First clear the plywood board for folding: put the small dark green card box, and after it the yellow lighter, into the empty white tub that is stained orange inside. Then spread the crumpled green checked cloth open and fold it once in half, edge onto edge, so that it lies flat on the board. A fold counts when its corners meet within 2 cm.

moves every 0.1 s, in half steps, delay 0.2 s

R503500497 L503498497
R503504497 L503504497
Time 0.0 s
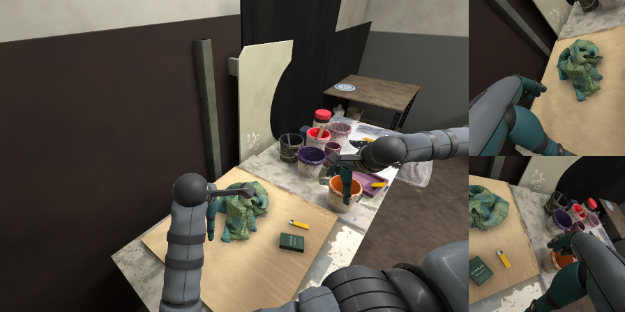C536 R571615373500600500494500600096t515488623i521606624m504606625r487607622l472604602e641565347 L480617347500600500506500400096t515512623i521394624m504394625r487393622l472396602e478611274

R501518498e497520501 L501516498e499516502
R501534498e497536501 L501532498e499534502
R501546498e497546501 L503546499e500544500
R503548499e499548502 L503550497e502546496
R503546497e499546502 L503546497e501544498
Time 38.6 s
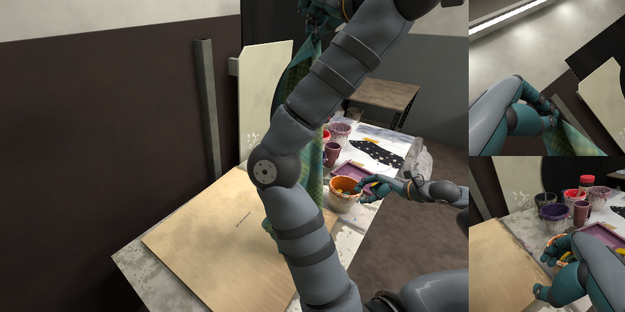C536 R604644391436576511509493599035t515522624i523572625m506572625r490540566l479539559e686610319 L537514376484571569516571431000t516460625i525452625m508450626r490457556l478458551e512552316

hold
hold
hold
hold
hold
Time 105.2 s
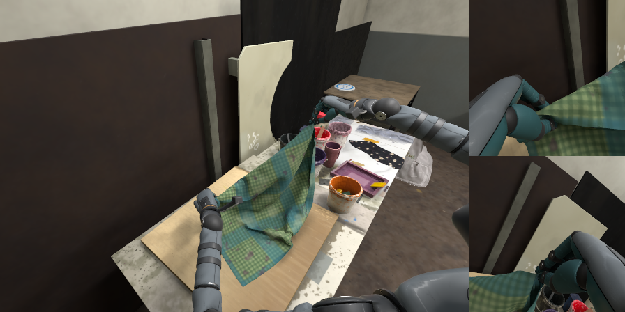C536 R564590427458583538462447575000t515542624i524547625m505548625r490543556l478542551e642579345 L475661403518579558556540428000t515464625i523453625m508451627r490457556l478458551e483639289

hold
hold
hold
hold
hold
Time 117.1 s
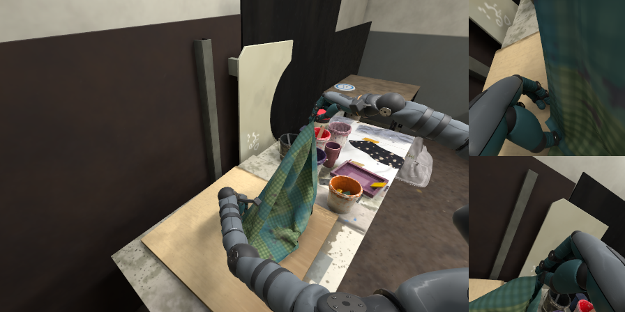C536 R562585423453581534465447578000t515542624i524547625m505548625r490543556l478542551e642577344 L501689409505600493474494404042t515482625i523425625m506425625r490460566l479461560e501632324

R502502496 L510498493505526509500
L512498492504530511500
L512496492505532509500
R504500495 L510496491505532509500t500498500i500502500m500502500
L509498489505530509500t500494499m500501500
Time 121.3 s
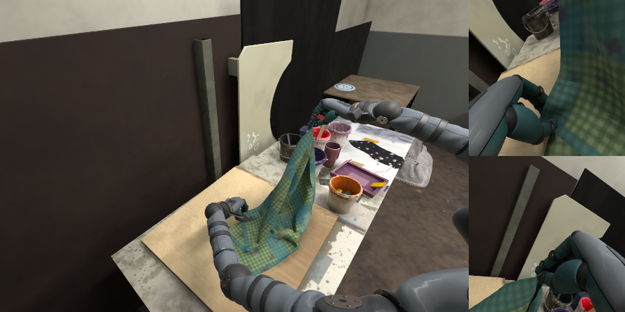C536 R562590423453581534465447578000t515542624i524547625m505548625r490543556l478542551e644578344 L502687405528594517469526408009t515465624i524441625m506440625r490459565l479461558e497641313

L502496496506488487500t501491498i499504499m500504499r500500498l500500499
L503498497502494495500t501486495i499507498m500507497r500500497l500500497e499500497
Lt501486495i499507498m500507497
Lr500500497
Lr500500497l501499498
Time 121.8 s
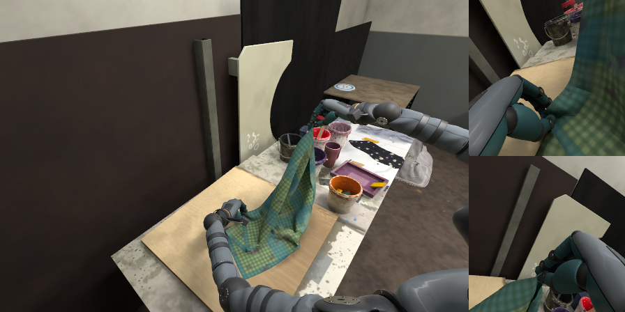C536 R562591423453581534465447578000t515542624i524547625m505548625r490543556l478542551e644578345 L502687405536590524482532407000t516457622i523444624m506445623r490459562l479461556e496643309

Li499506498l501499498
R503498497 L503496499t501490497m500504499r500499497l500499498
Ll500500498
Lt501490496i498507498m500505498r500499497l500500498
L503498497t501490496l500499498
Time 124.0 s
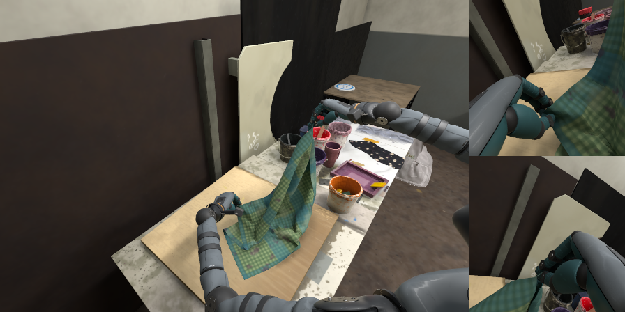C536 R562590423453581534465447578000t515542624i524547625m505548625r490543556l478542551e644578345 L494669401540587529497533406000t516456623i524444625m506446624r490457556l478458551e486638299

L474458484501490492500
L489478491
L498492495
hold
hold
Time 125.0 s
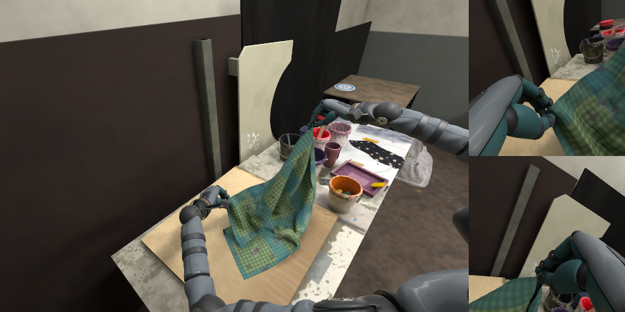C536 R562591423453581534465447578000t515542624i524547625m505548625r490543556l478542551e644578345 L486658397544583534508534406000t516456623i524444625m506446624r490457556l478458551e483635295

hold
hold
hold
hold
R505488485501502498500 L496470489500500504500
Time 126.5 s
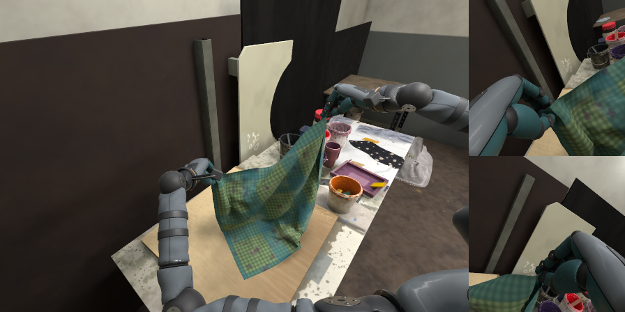C536 R566571406462584539468449580000t515542624i524547625m505548625r490543556l478542551e649564335 L476615385527590533501534406000t516456623i524444625m506446624r490457556l478458551e473613291

R511460446501506494500 L479404454500500515500
R509462445498504495500 L479406449501498513500m500505498
R510464443498504495500 L478408447504496511500
R512466442498504495500 L476410441506494507500
R511468439498504495500 L476412435508494508500i498509497
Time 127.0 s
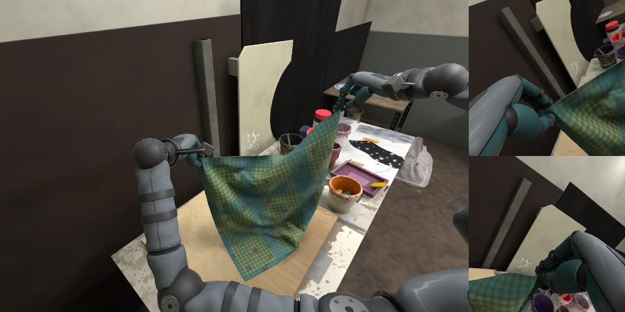C536 R569560392469586540470451582000t515542624i524548625m505548625r490543556l478542551e651556328 L469589373515593534498535406000t516456623i524444625m506447624r490457556l478458551e473602295

R509472439496504494500e498472471 L476418430508494508500
R509476439496504494500 L476422426508492508500
R509476439497504492500 L475424423508492508500
R509478439 L475426423508492508500e507446494
R508480442498502495500 L476428424508492508500e508444486
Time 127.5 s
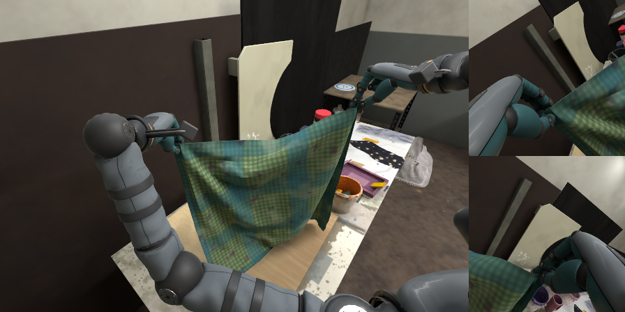C536 R571553375475589539471455584000t515542624i524548625m505548625r490543556l478542551e651549320 L461567355506591541501541409000t516456623i524445625m506447624r490457556l478458551e474591296

R509482449498504495500 L478432427508492508500e510440482
R507484459497504497500 L483444440507494505500e510450478
R506490472497502497500 L489458456505496504500e508462477
R505496485 L493476475m500505498e505478485
hold
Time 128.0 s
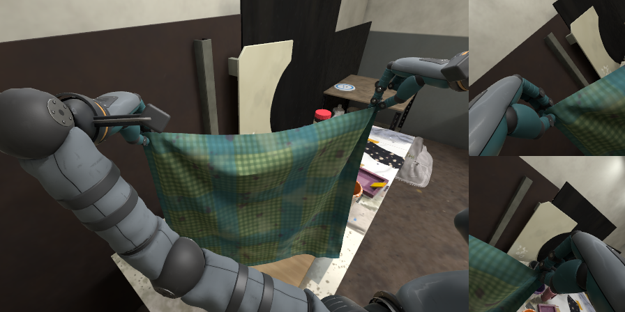C536 R573548362480590538471457586000t515542624i524548625m505548625r490543556l478542551e651545314 L454550337499589547505547412000t516456623i524445625m506447624r490457556l478458551e477577291

hold
hold
R503498497
hold
hold
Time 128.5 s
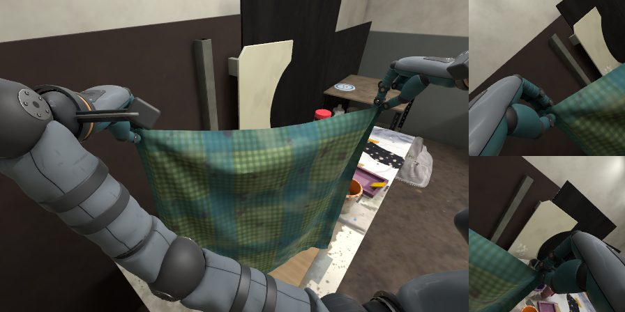C536 R573548361481591538471458586000t515542624i524548625m505548625r490543556l478542551e651545314 L453548336498588547504547412000t516456623i524445625m506447624r490457556l478458551e477576290

hold
hold
hold
hold
hold
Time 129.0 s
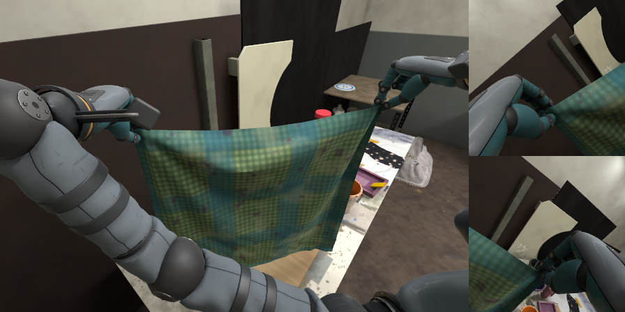C536 R573548361481591538471458586000t515542624i524548625m505548625r490543556l478542551e651545314 L453548336498588547505547412000t516456623i524445625m506447624r490457556l478458551e477576290

hold
hold
hold
hold
hold
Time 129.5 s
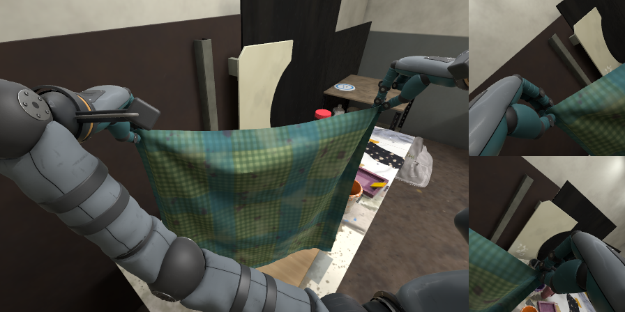C536 R573548361481591538471458586000t515542624i524548625m505548625r490543556l478542551e651545314 L453548336498588547505547412000t516456623i524445625m506447624r490457556l478458551e477576290

hold
hold
hold
hold
hold
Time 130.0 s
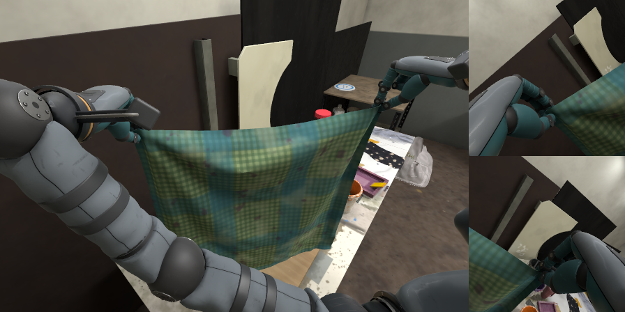C536 R573548361481591538471458586000t515542624i524548625m505548625r490543556l478542551e651545314 L453548336498588547505547412000t516456623i524445625m506447624r490457556l478458551e477576290

hold
hold
hold
hold
hold
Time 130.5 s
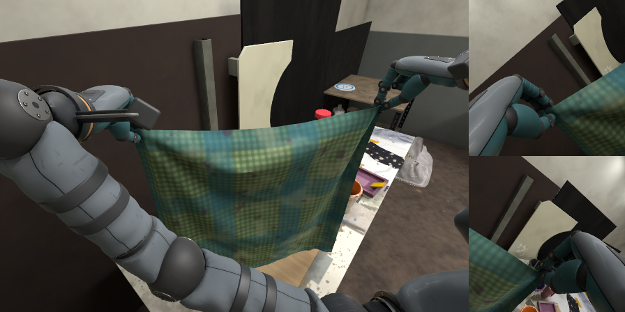C536 R573548361481591538471458586000t515542624i524548625m505548625r490543556l478542551e651545314 L453548336498588547505547412000t516456623i524445625m506447624r490457556l478458551e477576290

hold
hold
hold
hold
hold
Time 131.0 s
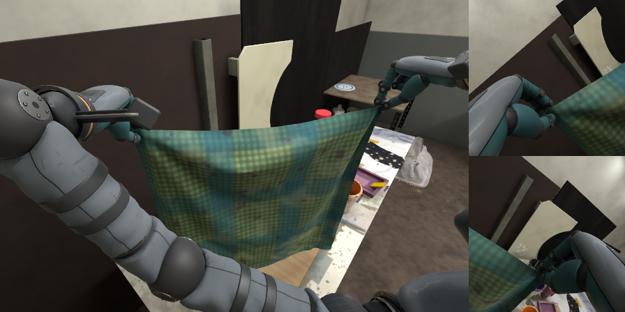C536 R573548361481591538471458586000t515542624i524548625m505548625r490543556l478542551e651545314 L453548336498588547505547412000t516456623i524445625m506447624r490457556l478458551e477576290

hold
hold
hold
hold
hold
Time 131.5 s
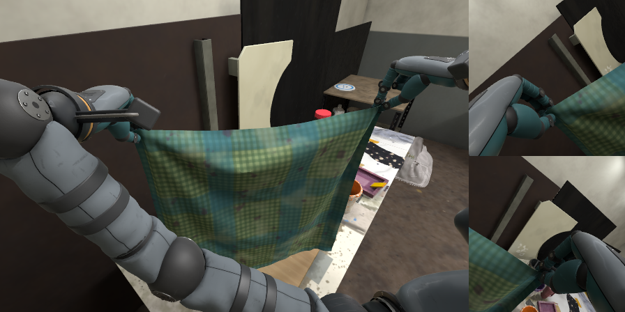C536 R573548361481591538471458586000t515542624i524548625m505548625r490543556l478542551e651545314 L453548336498588547505547412000t516456623i524445625m506447624r490457556l478458551e477576290

hold
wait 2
R497510527502500501500 L495508526502500501500
R490520559 L487520555504500502500
R484528582503500499500 L481528579505500502500
R482530590504500500500 L479532589507500503500
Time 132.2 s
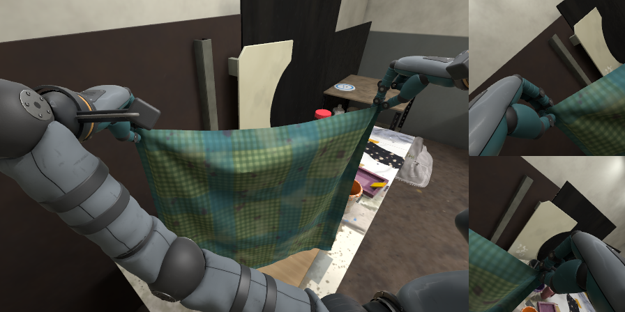C536 R573549365481590539471457586000t515542624i524548625m505548625r490543556l478542551e649546317 L452549339497588548504548412000t516456623i524445625m506447624r490457556l478458551e476578292

R483536589506500501500 L479536587508500501500
R485542583 L479542583508498501500
R486550581505502502500 L483548580508496501500
R484556580507502503500 L485554579508492501500
R486562577507502505500 L486560577509490500500
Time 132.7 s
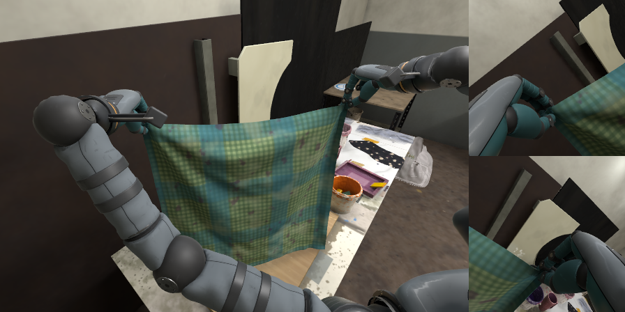C536 R566561392481589542471455584000t515542624i524548625m505548625r490543556l478542551e643553328 L445561366495585553505553415000t516456623i524445625m506447624r490457556l478458551e475586297

R488564573507504505500e477532532 L485564574511490500500
R488566571507504505500 L487566571510488502500
R488570567508502506500 L490570568509488500500e496530498
R491574566508502506500 L492574564509488500500e497530497
R491578561507504505500 L491576561509488500500e500532509
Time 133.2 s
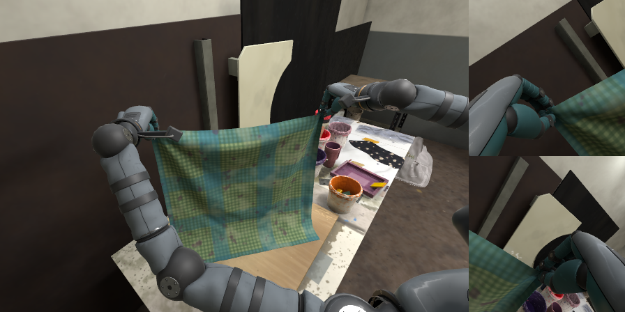C536 R562577412479586546475450583000t515542624i524548625m505548625r490543556l478542551e637563337 L440578386490581558512559420000t516456623i524445625m506448624r490457556l478458551e474597297

R490580557505502504500 L492578558509490500500
R490584552505500504500t502519493 L491582555506492501500t501487495
R494586548 L494586550504494500500
R494590543503502503500 L494588543504494500500
R494592539502502505500 L495590537503492499500
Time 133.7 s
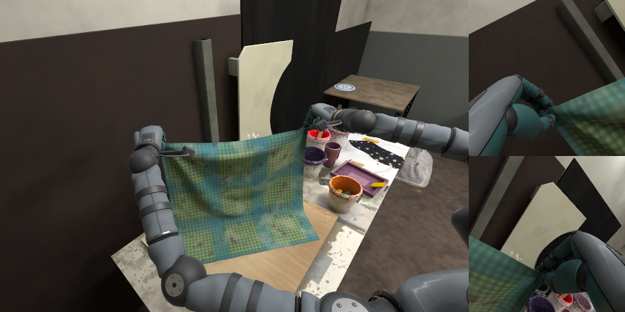C536 R558600429477583550478445581000t515542624i524548625m505548625r490543556l478542551e630577345 L437600403485577562519564425000t516456623i524445625m506448624r490457556l478458551e475605301

R496588535502500505500 L496588533503492497500
R499572528503500503500 L499572528503494499500
R499552517 L500550520503496499500
R502526505 L503524508
R503506497
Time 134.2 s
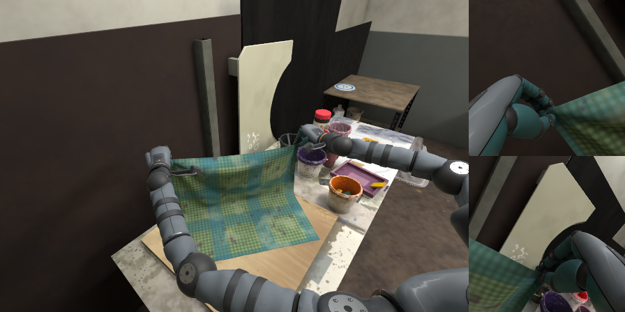C536 R556624440474582551480443580000t515542625i524548625m505548625r490543556l478542551e623592349 L434624414483576563525565429000t516456623i524445625m506448624r490457556l478458551e479613308

L505496493
hold
L504498495
hold
hold
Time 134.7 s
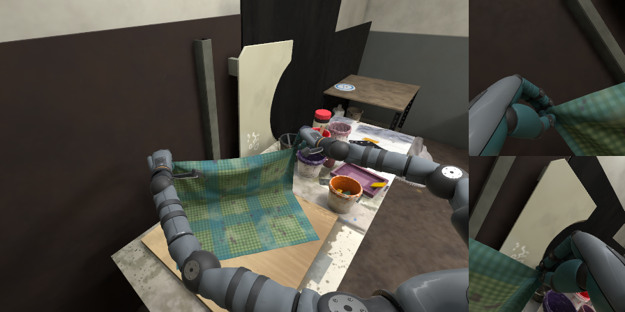C536 R556625440474582552480443580000t515542625i524548625m505548625r490543556l478542551e623592349 L434625414483576563525565429000t516456623i524445625m506448624r490457556l478458551e479614308

hold
hold
hold
hold
hold
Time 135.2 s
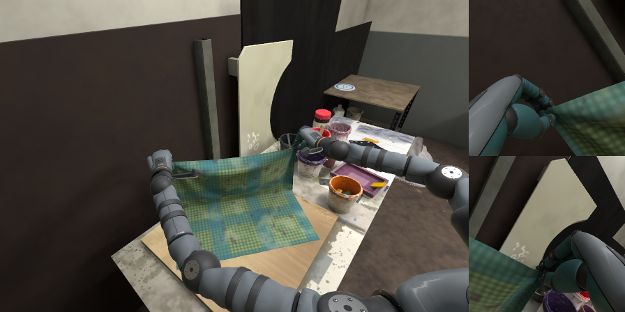C536 R556625440474582552480443580000t515542625i524548625m505548625r490543556l478542551e623592349 L434625414483576563525565429000t516456623i524445625m506448624r490457556l478458551e479614308

hold
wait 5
R507518475499502497500 L509516475500502500500
R512538453498504495500 L513538451499504497500
R517552437497506492500 L516550435499506497500
R516556433493506490500 L517554431497506497500
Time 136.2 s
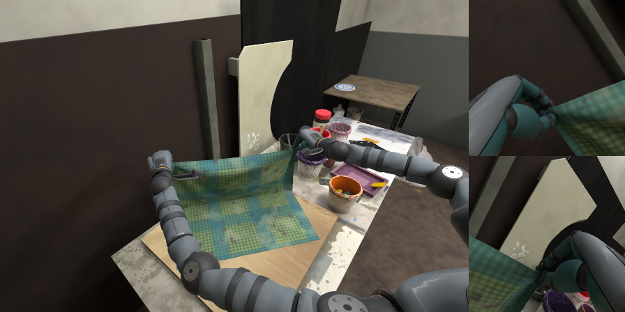C536 R557629436477582552480444580000t515542625i524548625m505548625r490543556l478542551e627593349 L435629409484576563525565428000t516456623i524445625m506448624r490457556l478458551e477616302

R516554439493506490500 L517552437497506497500
R514548447495506491500 L515546446498506495500e490496452
R513546451495504491500 L513544451498506495500e495502461
R512544453495504491500 L512542453499506497500i498509497e497510466
R511542455497504492500 L511542455499506497500e503524469
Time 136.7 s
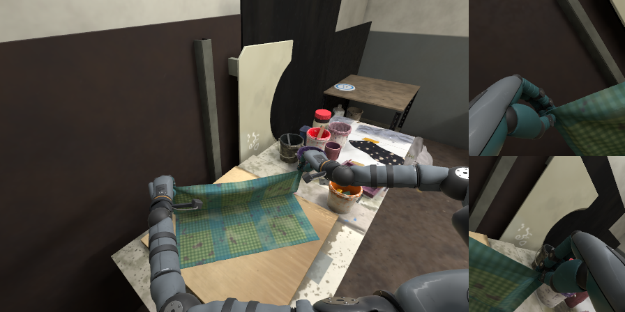C536 R561642421485586549480449584000t515542625i524548625m505548625r490543556l478542551e633595350 L438642395489577563523563426000t516456623i524445625m506448624r490457556l478458551e472614284

R511544455497504492500 L510546452497504497500e508538466
R513554447495506491500 L514556443497504497500e511546459
R513564440495508491500 L513564436497504497500
R512570438497508492500 L512568433498504495500
R511572439497506492500 L512568438498504495500
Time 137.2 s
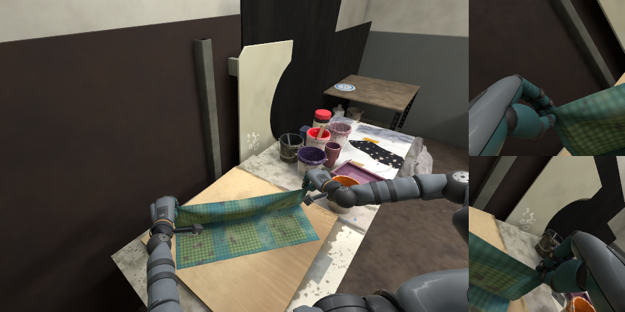C536 R564655408494588547480453586000t515542625i524548625m505548625r490543556l478542551e633600350 L441656382494579562522561424000t516456623i524445626m506448624r490457556l478458551e475624272

R512572442497506492500 L513570440498504495500
R511568446496508494500 L513568445
R509556454496506494500 L511556455497502497500
R508542466498504495500e479516497 L507540468
R505522483499502497500 L505520483m499505497
